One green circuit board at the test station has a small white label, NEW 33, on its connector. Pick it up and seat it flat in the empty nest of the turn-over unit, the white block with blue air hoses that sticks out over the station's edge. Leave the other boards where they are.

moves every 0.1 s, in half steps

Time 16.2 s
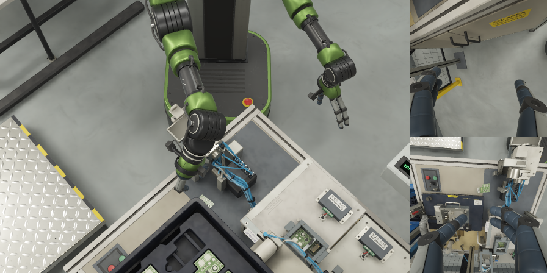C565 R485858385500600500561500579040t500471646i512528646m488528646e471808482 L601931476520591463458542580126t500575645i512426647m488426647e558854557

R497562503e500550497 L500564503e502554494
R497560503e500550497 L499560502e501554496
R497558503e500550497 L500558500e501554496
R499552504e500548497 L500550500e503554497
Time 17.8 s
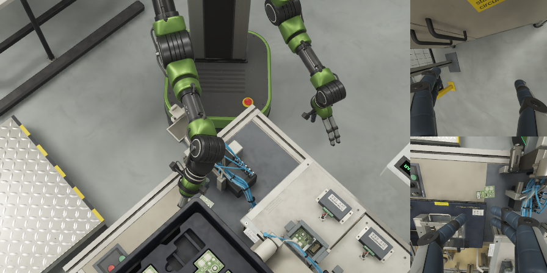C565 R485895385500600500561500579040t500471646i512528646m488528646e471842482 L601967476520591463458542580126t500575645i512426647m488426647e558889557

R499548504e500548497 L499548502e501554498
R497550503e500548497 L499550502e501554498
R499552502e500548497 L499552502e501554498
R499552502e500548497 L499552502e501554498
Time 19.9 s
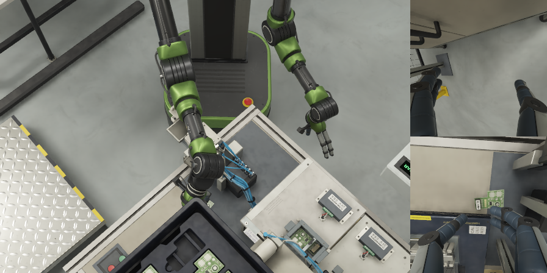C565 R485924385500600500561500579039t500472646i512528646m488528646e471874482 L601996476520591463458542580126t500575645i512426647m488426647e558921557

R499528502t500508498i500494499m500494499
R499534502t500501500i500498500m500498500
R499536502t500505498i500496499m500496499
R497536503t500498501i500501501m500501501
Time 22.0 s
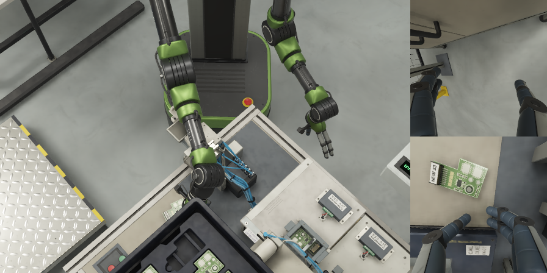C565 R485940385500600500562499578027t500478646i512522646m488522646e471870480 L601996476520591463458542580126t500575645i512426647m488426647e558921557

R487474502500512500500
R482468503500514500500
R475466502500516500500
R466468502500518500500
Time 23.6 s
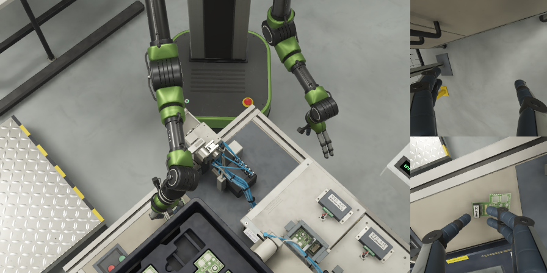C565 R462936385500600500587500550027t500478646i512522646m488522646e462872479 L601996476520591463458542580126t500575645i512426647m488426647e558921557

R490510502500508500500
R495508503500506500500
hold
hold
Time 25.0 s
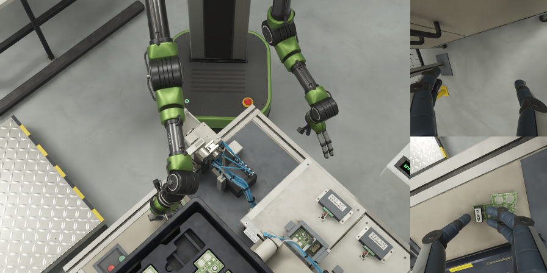C565 R461941385500600500589500545027t500478646i512522646m488522646e462866476 L601996476520591463458542580126t500575645i512426647m488426647e558921557

R499506504
R497504503
R499502504
hold
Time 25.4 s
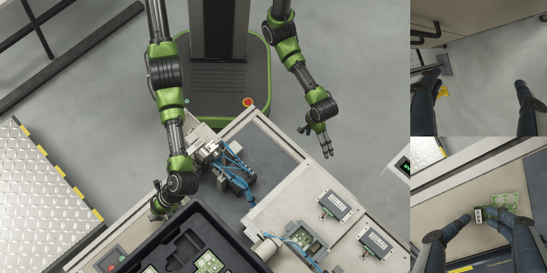C565 R461942385500600500590500544027t500478646i512522646m488522646e462864475 L601996476520591463458542580126t500575645i512426647m488426647e558921557

hold
R499500504
R497500503
R499500502
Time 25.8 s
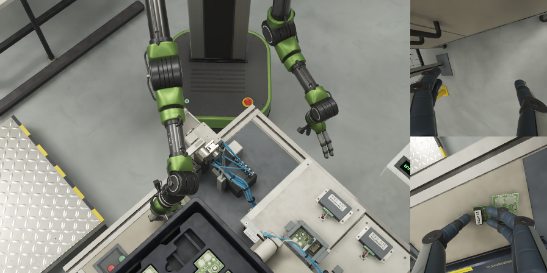C565 R461942385500600500590500544027t500478646i512522646m488522646e462864475 L601996476520591463458542580126t500575645i512426647m488426647e558921557

hold
R499500504
R499498504
hold
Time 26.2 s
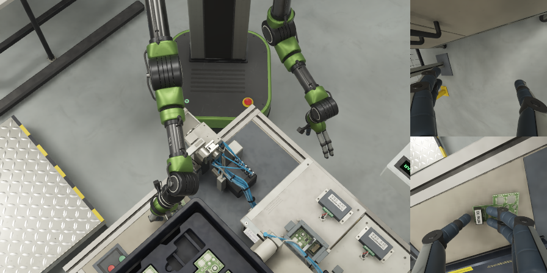C565 R461942384500600500590500544027t500478646i512521646m488522646e462862474 L601996476520591463458542580126t500575645i512426647m488426647e558921557

Rm500500501
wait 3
Rt500501500m500499500
R498498506t500505500i500496500m500495500
hold
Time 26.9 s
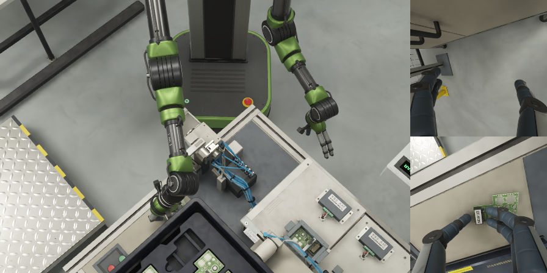C565 R461942384500600500590500544025t500479646i512521646m488520647e462863474 L601996476520591463458542580126t500575645i512426647m488426647e558921557

Rt500504500i500496500
R498496506t500502499i500499500
Rt500506498i500496499m500495499
Rt500501500i500498500m500499500
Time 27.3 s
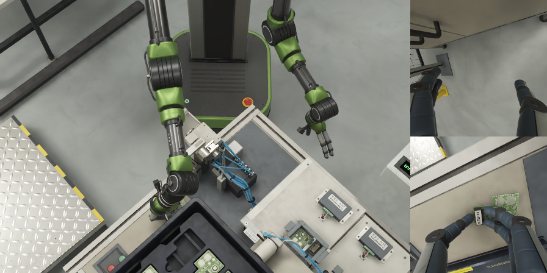C565 R461942385500600501590500544016t500484645i512517646m488516647e462865475 L601996476520591463458542580126t500575645i512426647m488426647e558921557

Rt500499501
Rm500501500
Rt500504500i500496500m500495500
Rt500505500
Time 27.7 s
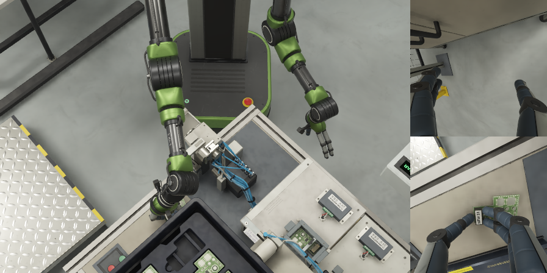C565 R461942385500600500590500544012t500485646i512515646m488514647e462865475 L601996476520591463458542580126t500575645i512426647m488426647e558921557

Rt500505500i500496500
Rt500503499i500499500m500498499
Rt500507496i500495498m500494497
Rt500512494i500492496m500491496
Rt500513494i500491496m500490496
Rm500490496
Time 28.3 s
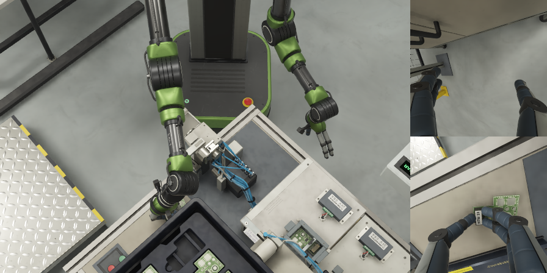C565 R461942385500600501590500544009t500487645i512513646m488513646e462865475 L601996476520591463458542580126t500575645i512426647m488426647e558921557

Ri500491497
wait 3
R500494503
R500490503
R500486503
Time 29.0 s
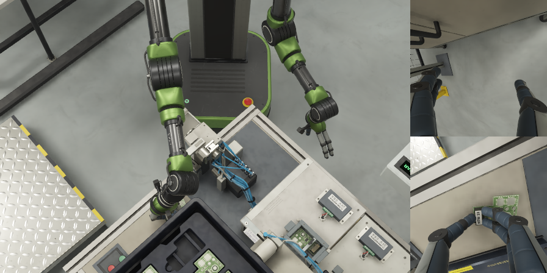C565 R461941385500600500590500544009t500487645i512513646m488513646e462865475 L601996476520591463458542580126t500575645i512426647m488426647e558921557

R500484503
R499480504
R499478504
R499478504
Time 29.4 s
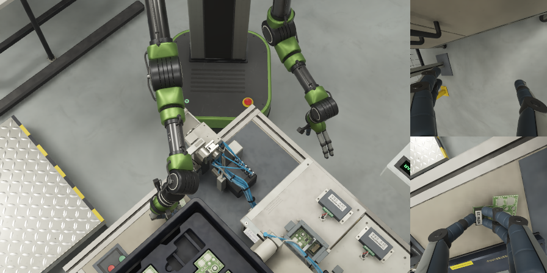C565 R461939385500600500590500544009t500487645i512514646m488513646e462867476 L601996476520591463458542580126t500575645i512426647m488426647e558921557

R497478503
R497482503
R497488503
hold
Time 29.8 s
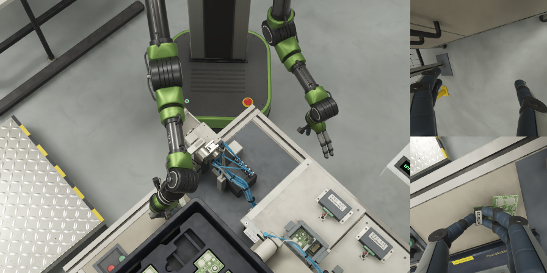C565 R461936385500600500590500544009t500487645i512514646m488513646e462869477 L601996476520591463458542580126t500575645i512426647m488426647e558921557

hold
hold
R499494504 L499496502
R499486504e500488500 L499488502e501490498
R500474503e500476500 L499476502e501476498
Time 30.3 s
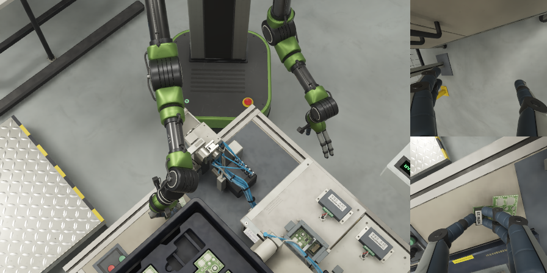C565 R461935385500600501590500544009t500487645i512514646m488513646e462869477 L601995476520591463458542580126t500575645i512426647m488426647e558920557

R499460502e500458497 L500460500e503462497
R499448502e498450499 L500448500e501454498
R499436502e500448500 L500436500e500450500
R497438503t500511496i500490496m500489496e500448500 L500440500e500448500
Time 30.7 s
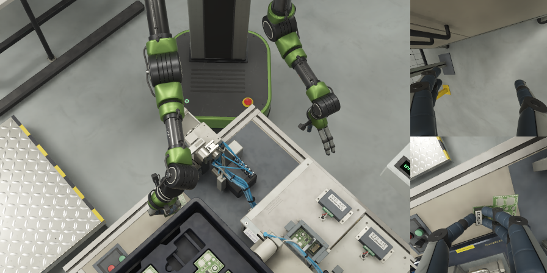C565 R461926385500600500590500545009t500487645i512514646m488513646e462863477 L601987476520591463458542580126t500575645i512426647m488426647e558914557

R499440504e500446500 L499440502e500448500
R499446504e498444499 L499446502e501446498
R500444503e500442497 L499446502e501446498
R499446502e500442497 L499448502e503446497
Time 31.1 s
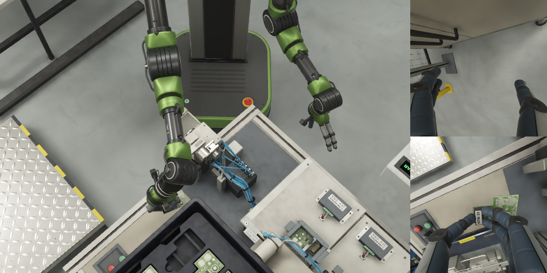C565 R461918385500600500590500544009t500487645i512513646m488513646e462854477 L601978476520591463458542580126t500575645i512426647m488426647e558905558

R499444502e500442497 L502446501e501446498
R499446502e500442497 L502446501e501446498
R499444504e498444499 L500444500e501446498
R499446504e500442497 L499446502e501446498
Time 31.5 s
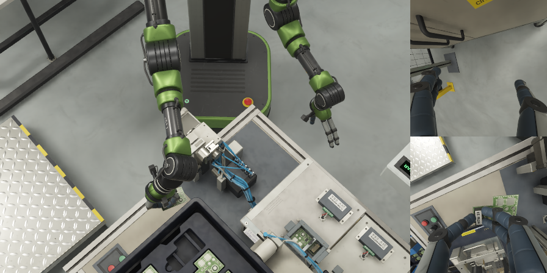C565 R461909385500600500590500544009t500487645i512513646m488513646e462846477 L601969476520591463458542580126t500575645i512426647m488426647e558897558

R499446504e500442497 L499446502e501446498
R499446502e500442497 L499448502e501446498
R499446502e500442497 L499448502e501448498
R499448502e500444497 L499448502e503448497
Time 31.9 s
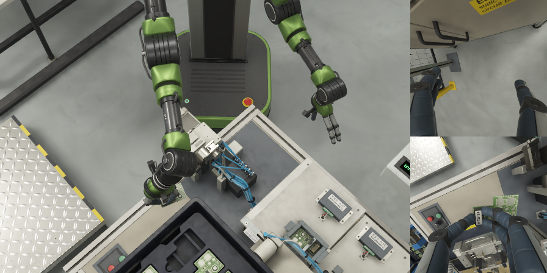C565 R461900385500600500590500544009t500487645i512513646m488513646e462837477 L601961476520591463458542580126t500575645i512426647m488426647e558888558

R499448504e500444497 L500448500e503448497
R499446504e498444499 L500446500e503446497
R499446504e500442497 L500446500e503446497
R500450503e500440497 L499452502e503446497
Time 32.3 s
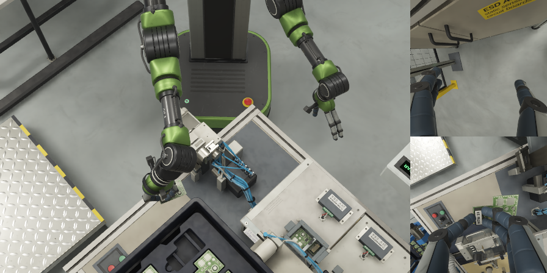C565 R461892385500600500590500544009t500487645i512513646m488513646e462829477 L601952476520591463458542580126t500575645i512426647m488426647e558880558

R499460502e501442496 L499462502e501450496
L499476502
R497488503
hold
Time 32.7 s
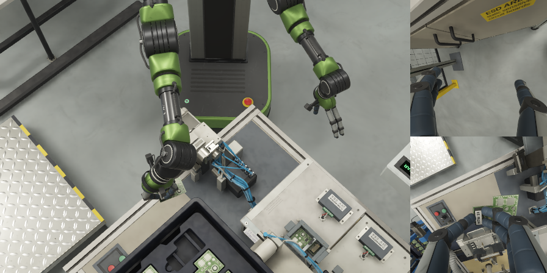C565 R461889385500600500590500544009t500487645i512513646m488513646e462822477 L601949476520591463458542580126t500575645i512426647m488426647e558874557

R499496504
hold
hold
hold
R499496507
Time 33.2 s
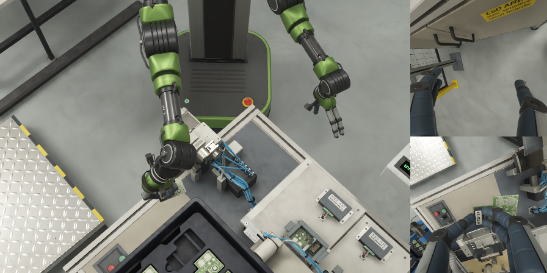C565 R461888385500600500590500544009t500487645i512513646m488513646e462822477 L601949476520591463458542580126t500575645i512426647m488426647e558874557

R498496511
R493494520498498499500
R491494529498496499500
R487494542500494500500
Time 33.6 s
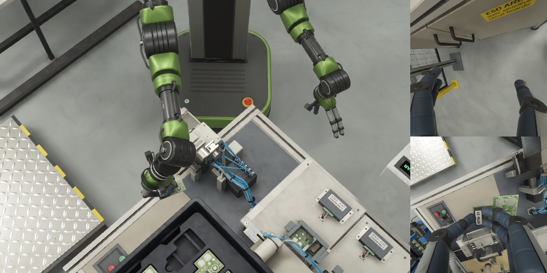C565 R460888387500600500589500545009t500487645i512513646m488513646e461828480 L601949476520591463458542580126t500575645i512426647m488426647e558874557

R486494552501494498500
R487494563501492498500
R486496573501490498500
R488498577501488498500
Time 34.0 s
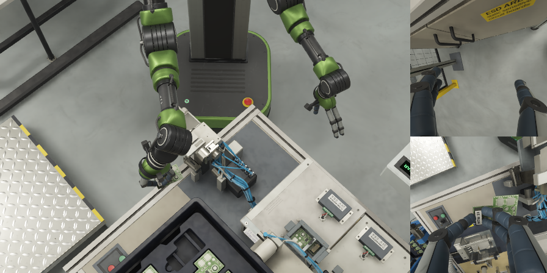C565 R458887396501600500587499549009t500487645i512513646m488512646e459841490 L601949476520591463458542580126t500575645i512426647m488426647e558874557

R491498577501488498500
R494498574501488498500
R499498574501490498500
R505498571501490498500
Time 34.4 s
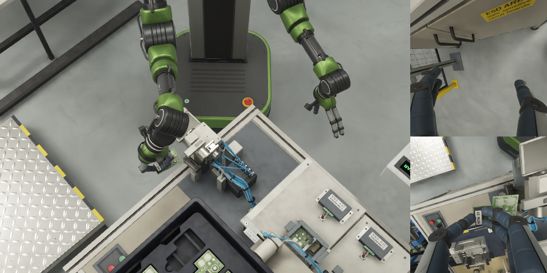C565 R457887408501600500584499555009t500487645i512513646m488512646e457852500 L601949476520591463458542580126t500575645i512426647m488426647e558874557

R507498568501490498500
R510500565501488498500
R513502564501488498500
R516504567501488498500
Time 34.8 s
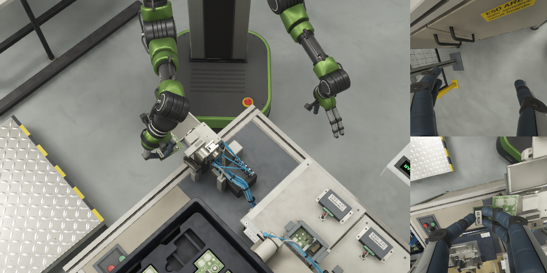C565 R459887419502600501580498560009t500487645i512513646m488512646e457858510 L601949476520591463458542580126t500575645i512426647m488426647e558874557

R519506567501490498500
R521508564503490500500
R524508561501490498500
R526508558501488498500
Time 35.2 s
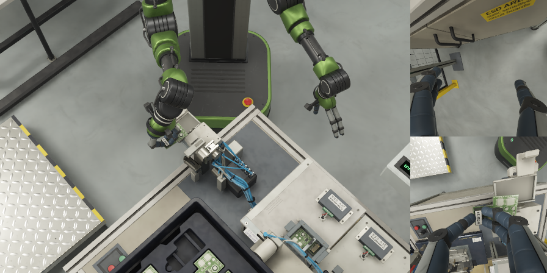C565 R463889429502600501576497564009t500487645i512513646m488512646e456863518 L601949476520591463458542580126t500575645i512426647m488426647e558874557

R528508556501488498500
R529508552500490500500
R526506546500492500500
R522506538501492498500
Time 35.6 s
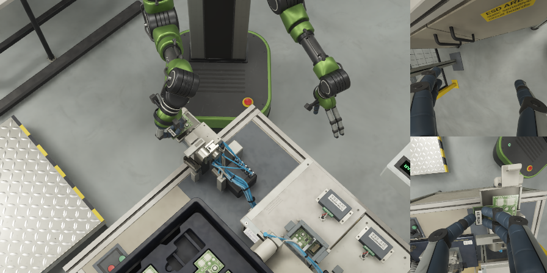C565 R467890437502600502572497569009t500487645i512513646m488512646e457867526 L601949476520591463458542580126t500575645i512426647m488426647e558874557

R519504530501494498500
R514502520
R509500514
R506500508500498500500
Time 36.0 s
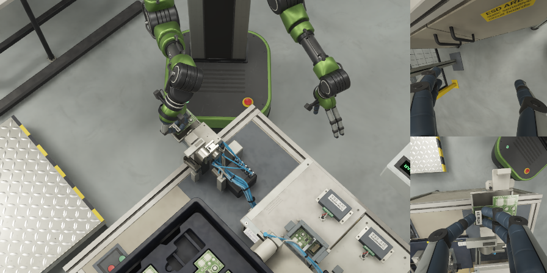C565 R470891441503600502570496571009t500487645i512513646m488512646e457868529 L601949476520591463458542580126t500575645i512426647m488426647e558874557

hold
hold
hold
R499502502
R499504502
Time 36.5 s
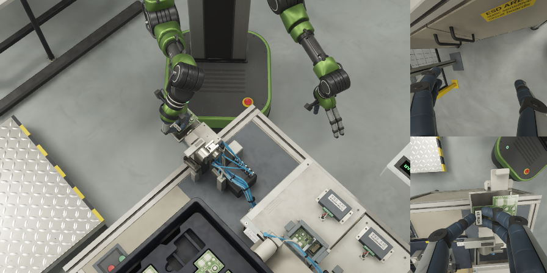C565 R471891442503600502570497571009t500487645i512513646m488512646e457868529 L601949476520591463458542580126t500575645i512426647m488426647e558874557

R499510502
R499514502
R499518502
R499520502
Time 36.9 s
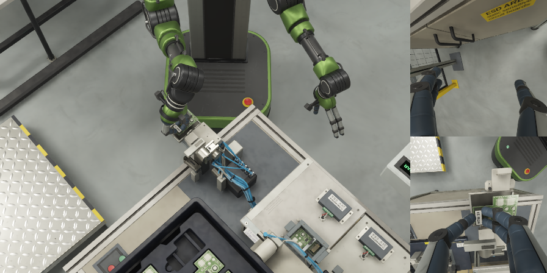C565 R470893442503600502570496571009t500487645i512513646m488512646e457868530 L601949476520591463458542580126t500575645i512426647m488426647e558874557

R499522502
R499520502
R502516501
R502512501t500510496i500490496m500489495
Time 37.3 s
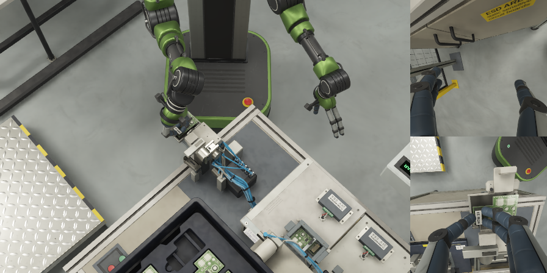C565 R470897442503600502570496571009t500487645i512513646m488512646e456869531 L601949476520591463458542580126t500575645i512426647m488426647e558874557

hold
hold
R499500502
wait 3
R497500503
R496502502
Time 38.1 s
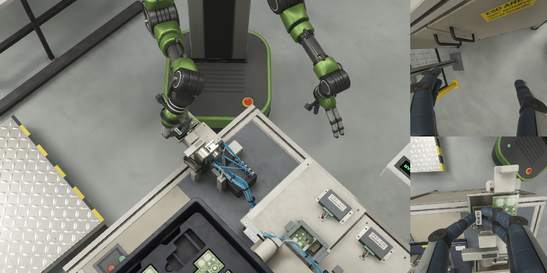C565 R471898442503600502570496571009t500487645i512513646m488512646e456869531 L601949476520591463458542580126t500575645i512426647m488426647e558874557

hold
R497502500
hold
R499502502
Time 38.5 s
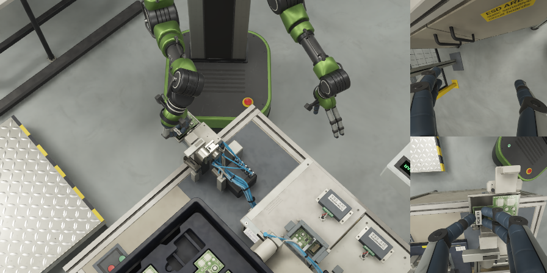C565 R470898441503600502570496571009t500487645i512513646m488512646e456869531 L601949476520591463458542580126t500575645i512426647m488426647e558874557

R502502501
hold
R500502500
hold
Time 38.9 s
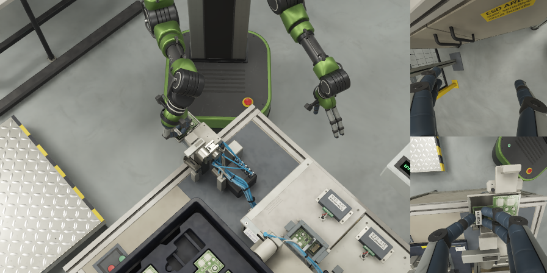C565 R470899441503600502570496571009t500487645i512513646m488512646e456869531 L601949476520591463458542580126t500575645i512426647m488426647e558874557

R497500500
hold
R497500503
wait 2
R499500502
R499502502
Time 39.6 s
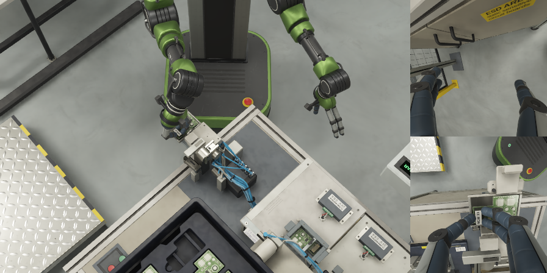C565 R470899441503600502570497571009t500487645i512513646m488512646e456869531 L601949476520591463458542580126t500575645i512426647m488426647e558874557

hold
R500502503
R500502503
R499498502
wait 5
Rt500509497m500491496
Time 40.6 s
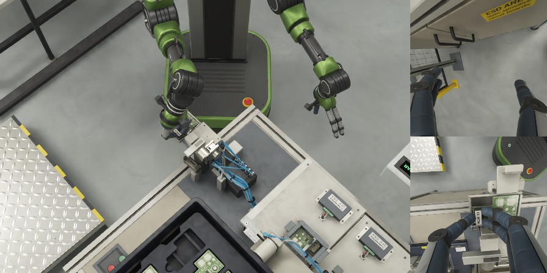C565 R470899441503600502570496571009t500487645i512513646m488512646e456869531 L601949476520591463458542580126t500575645i512426647m488426647e558874557

R500500503t500504499i500496499m500496499
Rt500499500i500501500m500501500
Rt500498500i500502500m500502500
hold
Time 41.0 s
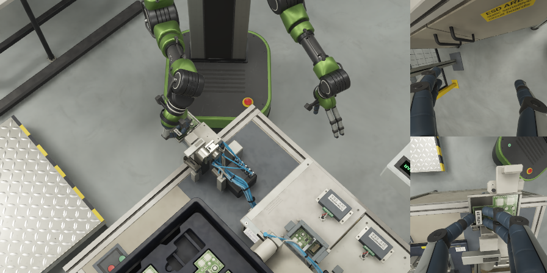C565 R470899441503600502570497571013t500485645i512515646m488514647e456869531 L601949476520591463458542580126t500575645i512426647m488426647e558874557

hold
Rt500498500i500501500m500501500
Rt500493500i500505500m500505500
Rt500492500i500505500m500505500
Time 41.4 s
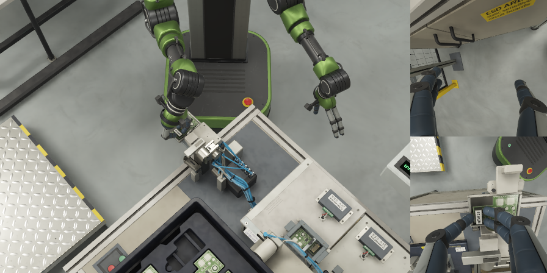C565 R470899441503600502570497571019t500482645i512518646m488517646e456869531 L601949476520591463458542580126t500575645i512426647m488426647e558874557

Rt500492500
Rt500498500
Rm500501500
Rm500501500
R499496502
R499494502
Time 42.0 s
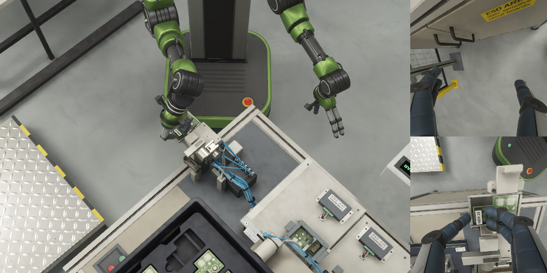C565 R470900441503600502570496571026t500478645i512520646m488520647e456869531 L601949476520591463458542580126t500575645i512426647m488426647e558874557

R499490502
R499488502
R500482503
R499478504t500498500i500503500m500503500
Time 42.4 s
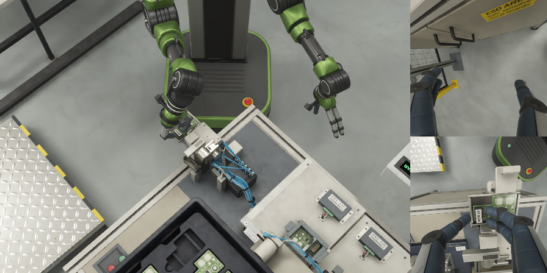C565 R470898442503600502570496571026t500478645i512520646m488520647e456869531 L601949476520591463458542580126t500575645i512426647m488426647e558874557

R497470503t500497500i500504500m500504500
R497462500i500503500m500503500
R497454500t500491500i500509500m500509500
R497446500t500498500i500502500m500502500
